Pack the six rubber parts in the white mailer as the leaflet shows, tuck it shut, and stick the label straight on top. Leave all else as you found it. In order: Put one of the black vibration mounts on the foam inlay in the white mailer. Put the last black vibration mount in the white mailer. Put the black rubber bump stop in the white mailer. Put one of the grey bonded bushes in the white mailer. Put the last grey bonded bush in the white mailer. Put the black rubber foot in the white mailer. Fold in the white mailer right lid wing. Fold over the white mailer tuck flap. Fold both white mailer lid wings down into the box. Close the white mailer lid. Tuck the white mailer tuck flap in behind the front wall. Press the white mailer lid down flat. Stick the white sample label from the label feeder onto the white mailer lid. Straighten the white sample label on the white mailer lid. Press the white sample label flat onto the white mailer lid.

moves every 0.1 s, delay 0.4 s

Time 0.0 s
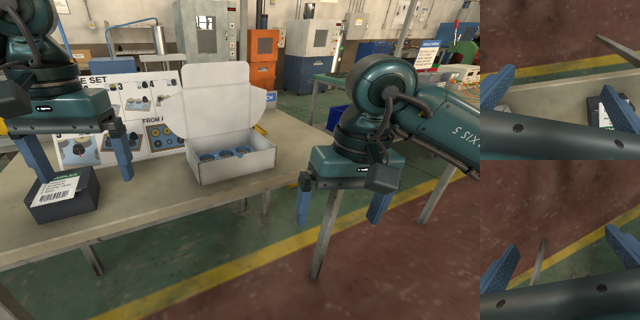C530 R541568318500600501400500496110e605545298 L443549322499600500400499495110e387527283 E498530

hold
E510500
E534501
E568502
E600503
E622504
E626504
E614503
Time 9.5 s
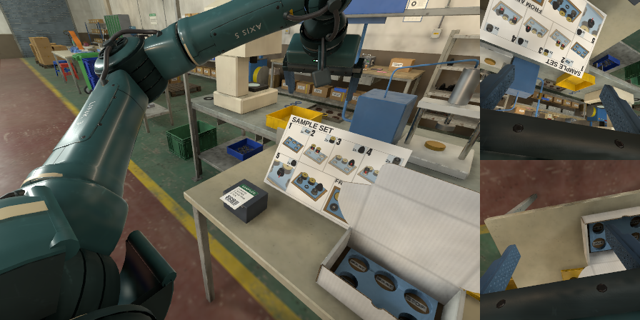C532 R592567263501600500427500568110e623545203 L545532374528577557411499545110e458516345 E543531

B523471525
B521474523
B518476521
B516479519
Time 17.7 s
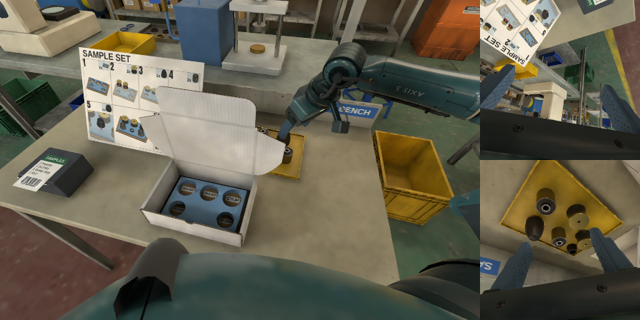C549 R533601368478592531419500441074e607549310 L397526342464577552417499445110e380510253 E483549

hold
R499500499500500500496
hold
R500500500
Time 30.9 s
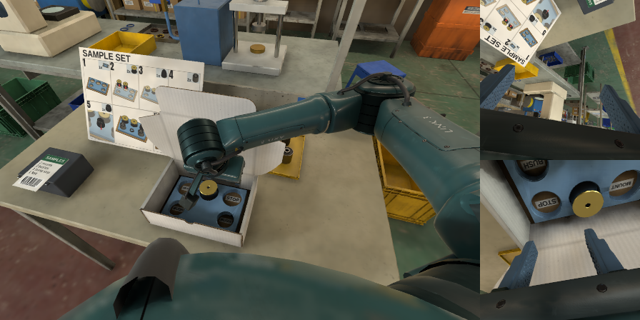C549 R495607331509592539403500524062e564552330 L397526342464577552417499445110e380510253 E483549

R541491499500493500500
R541490505500492500500
R541490509500492500504
R541490510500492500500
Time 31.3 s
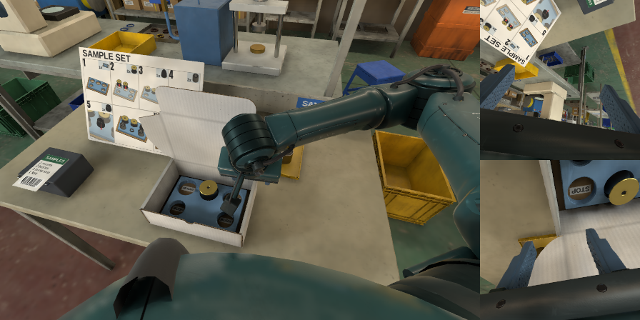C549 R512602327507591540401500515065e583548325 L397526342464577552417499445110e380510253 E483549

R539491513500491499500
R534492520500490499497
R528496528500489500500
R522500534500489500500
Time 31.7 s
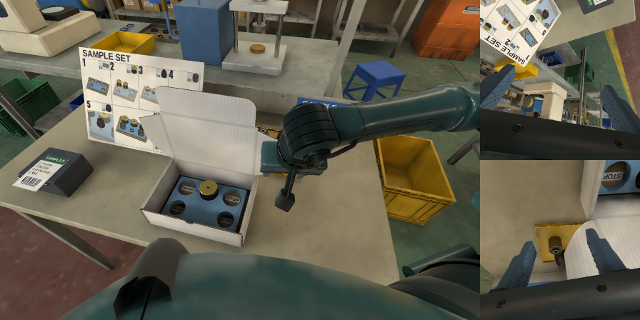C549 R532598330501591541400500502069e606543312 L397526342464577552417499445110e380510253 E483549

R516503538500488500500
R509505539500488500500
R501508539501488500500
R492511539501488500500
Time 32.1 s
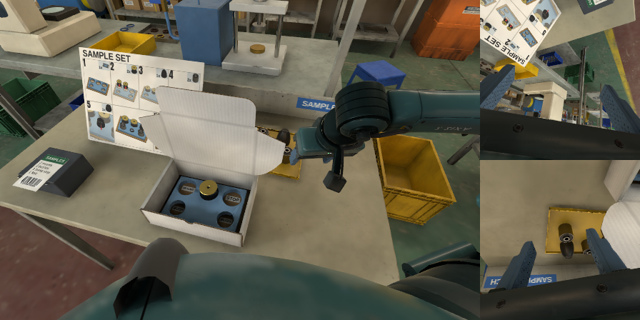C549 R544596341495591540401500487066e618540298 L397526342464577552417499445110e380510253 E483549

R486512539501488500500
R484512539501488500500
R483513537501490500500
R479513534501492500500e477504524
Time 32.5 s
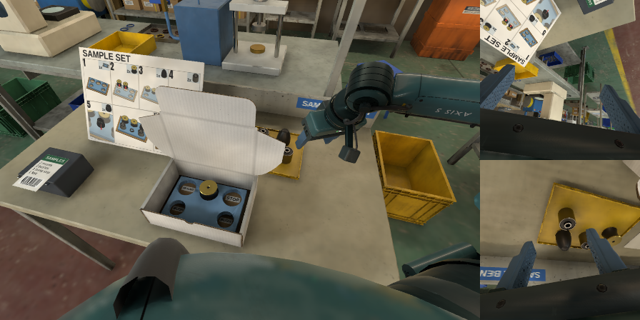C549 R546598355489591539404500472066e617541300 L397526342464577552417499445110e380510253 E483549

R474512530501495500500
R469512526501499500500
R466514522
R465514521500502500500
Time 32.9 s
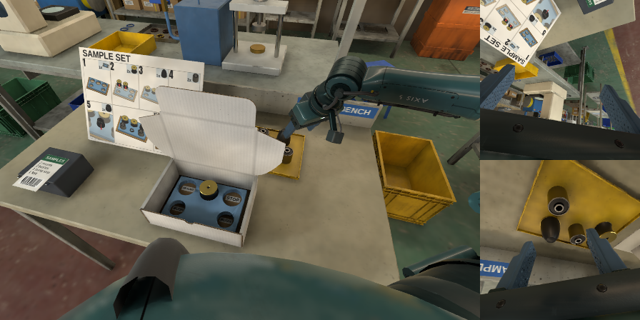C549 R539604371482591537410500457066e608544310 L397526342464577552417499444110e380510253 E483549

R465514520500503500500
R464515517
R465517513501501500500
R467518509
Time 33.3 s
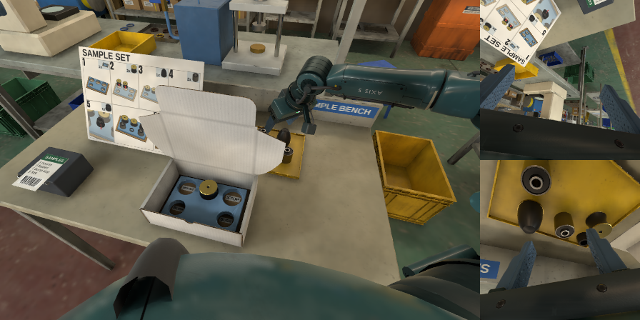C549 R526609382482591537411500455066e594547320 L397525342464577552417499445110e380510253 E483549

R471517507
R477514505
R485510503
R493504502
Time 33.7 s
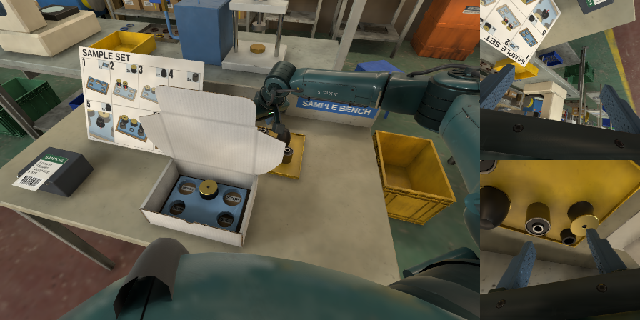C549 R510617389483591538410501457066e579551327 L397525342464577552417499444110e380510253 E483549

hold
hold
hold
hold
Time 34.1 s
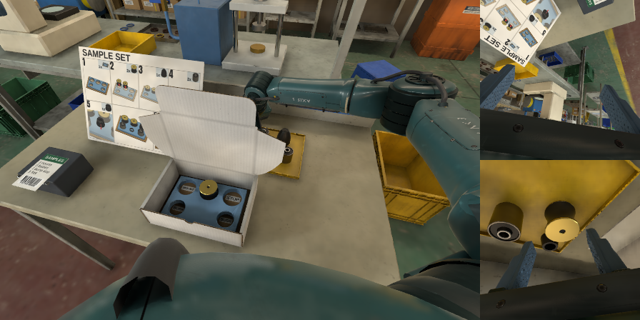C549 R503621391483591538410501457066e571554328 L397526342464577552417499445110e380510253 E483549

R500502500
R499505501
R498509502
R498511503
R497512503
R497512504
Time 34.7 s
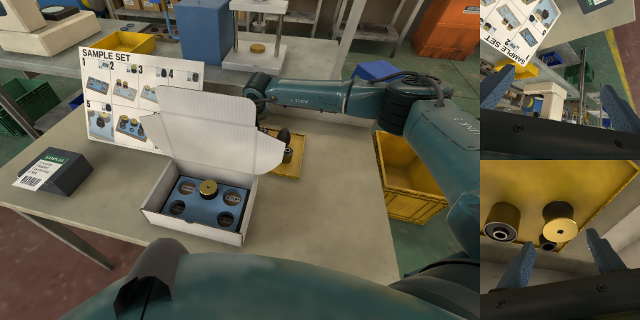C549 R503622391483591538410501457066e571554328 L397525342464577552417499445110e380510253 E483549

R497511503
R498511502500500501500
R498509502
R499506502
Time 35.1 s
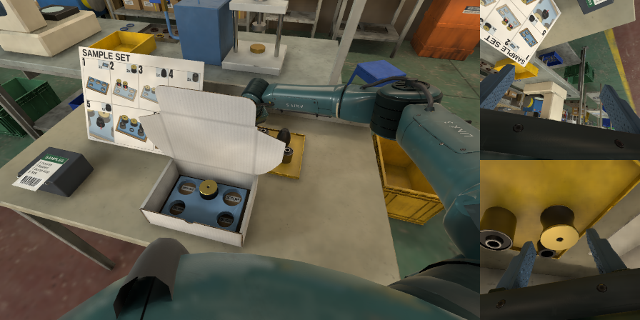C549 R502627393483591538410501457066e568556328 L397526342464577552417499445110e380510253 E483549

hold
R500501500
hold
hold
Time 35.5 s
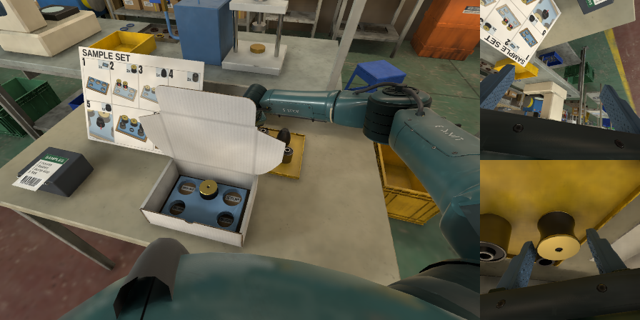C549 R501630394482591538410500457066e566558328 L397526342464577552417499445110e380510253 E483549

R500500500500500500473
hold
hold
hold
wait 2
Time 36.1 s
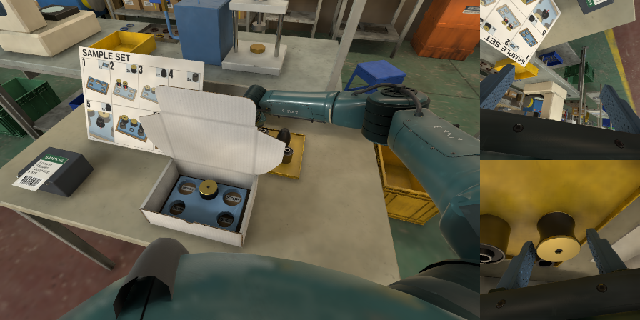C549 R501631394482591538410500457058e566559328 L397526342464577552417499445110e380510253 E483549

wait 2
R500492500
R500484499
R501475498
R504471496
R511469495500499500500
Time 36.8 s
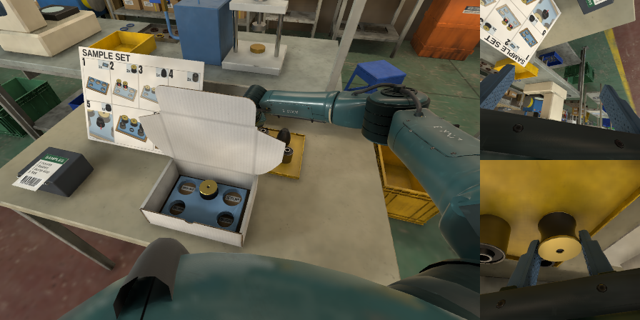C549 R501631393482591538410500457048e566558328 L397526342464577552417499445110e380510253 E483549

R519472492
R527477490
R531480489
R533482487
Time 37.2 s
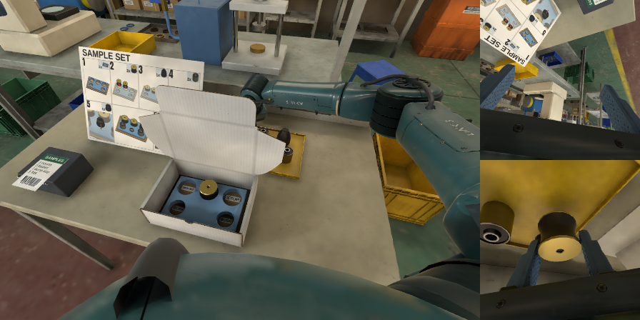C549 R502620392482590538410500457048e572553328 L397526342464577552417499445110e380510253 E483549

R532484484
R532486482
R531488481
R530490479
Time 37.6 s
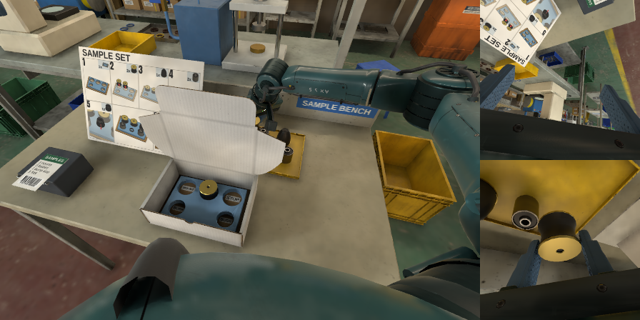C549 R515609387481590538410500456048e586548324 L397526342464578552417499445110e380510253 E483549

R530491478
R529492476500502499500
R527492473500503499500
R523490471500505500500
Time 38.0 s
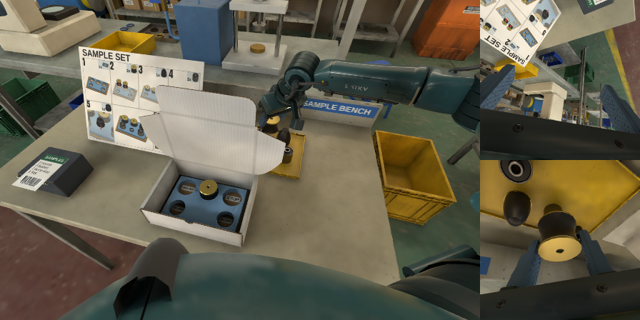C549 R527605380481590538410500456048e599545317 L397526342464578552417499445110e380510253 E483549

R520488469499507500500e522491477
R517487467499509500500
R514488466500509500500
R510491465500510500500
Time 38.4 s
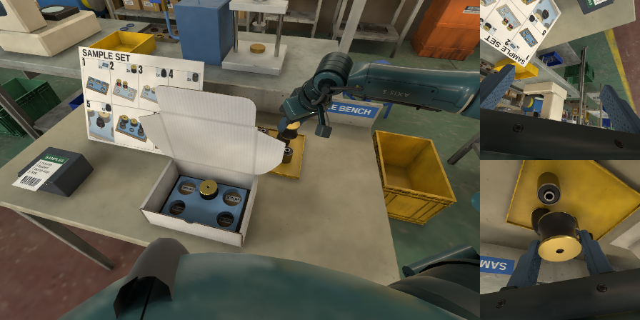C549 R539601370483590539409501459048e611543306 L397526342464578552417499445110e380510253 E483549

R504493466500510500500
R496495466499511500500
R489497466499511500500
R484499466500511500500
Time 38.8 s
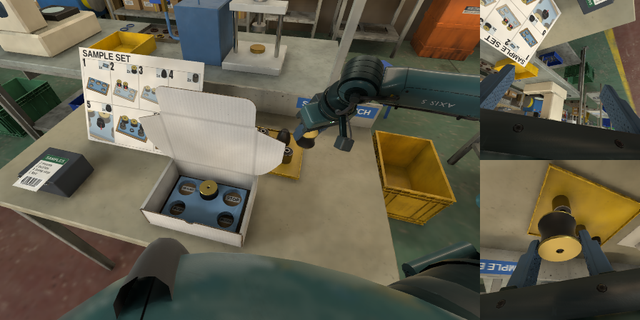C549 R545596355488590541404500471048e618540298 L397526342464578552417499445110e380510253 E483549

R481500469500510500500
R475503475500510500500
R470506482499509500500e466505537
R466508487499508500500
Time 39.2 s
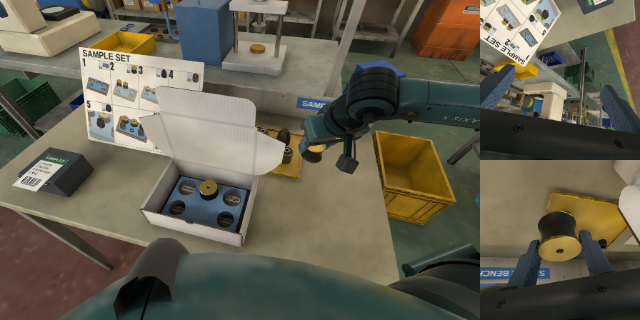C549 R543594341495590542401500487048e617541299 L397526342464578552417499444110e380510253 E483549

R464508490500508500500
R464509491500508500500
R463509493500507500500
R463508497500506501500
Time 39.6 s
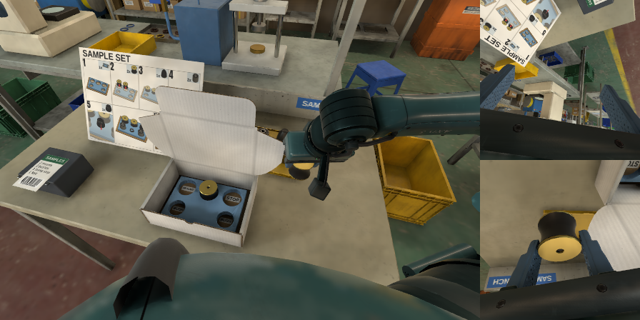C549 R532596331501591542400500501048e604543313 L397526342464577552417499444110e380510253 E483549

R463508500500506501500
R463507504500505500500
R463507507500504500500
R463506507500504500500
